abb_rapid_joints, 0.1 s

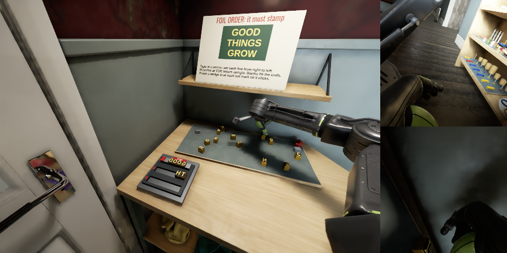R joints 115 72 -121 82 45 -73 45, 495 -642 913, -20 -49 -85, 81 -57 13, 21, tips 15 21 125, 15 72 126, 6 43 74, -10 40 66, -21 39 60. L joints 20 0 128 35 62 67 35, -62 380 401, -65 52 -56, 66 75 -7, 96, tips 15 12 123, 21 -106 124, 4 -106 125, -13 -107 122, -28 -104 102. Torso joints 305. Base. Head -26 31. Camera 101 -41 1297, 77 -38 -51, -44 -90 0
T_ROB_R: MoveAbsJ [115.1,71.6,-121.4,81.7,45.2,-72.9,45.3], vmax, fine, tool0;
T_ROB_R: g_MoveTo 21.4;
T_ROB_R: Set_thumb [15.3,21.3,124.6];
T_ROB_R: Set_index [15.1,72.2,125.7];
T_ROB_R: Set_middle [6.2,43.2,73.6];
T_ROB_R: Set_ring [-9.8,40.2,66.2];
T_ROB_R: Set_little [-21.0,38.7,59.8];
T_ROB_L: MoveAbsJ [20.1,-0.1,127.8,34.8,61.9,67.1,35.2], vmax, fine, tool0;
T_ROB_L: g_MoveTo 96.0;
T_ROB_L: Set_thumb [15.0,12.0,123.1];
T_ROB_L: Set_index [21.1,-105.7,124.2];
T_ROB_L: Set_middle [4.0,-106.2,125.3];
T_ROB_L: Set_ring [-12.6,-106.9,121.5];
T_ROB_L: Set_little [-28.2,-104.4,102.2];
Set_torso [304.5];
Set_base [0.0,0.0,0.0];
Set_head [-25.9,30.7];

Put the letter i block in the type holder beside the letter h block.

T_ROB_R: MoveAbsJ [114.5,71.8,-121.5,81.9,44.9,-72.4,45.8], vmax, fine, tool0;
T_ROB_R: Set_thumb [15.5,20.9,124.7];
T_ROB_R: Set_index [15.4,72.2,125.7];
T_ROB_R: Set_middle [6.2,43.4,73.9];
T_ROB_R: Set_ring [-9.9,40.3,66.2];
T_ROB_R: Set_little [-20.7,38.6,59.8];
Set_base [0.1,0.1,0.0];
